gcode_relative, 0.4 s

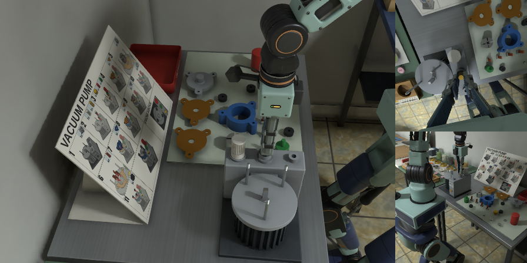R 417 48 191, 0 0 -100, -18 -98 0, 14. Base. Camera 602 641 873, -4 -68 -73, -100 9 -2

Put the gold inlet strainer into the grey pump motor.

G91 G1 X0.0 Y-0.6 Z-6.9 A0.0 B0.0 C0.0 S0.0
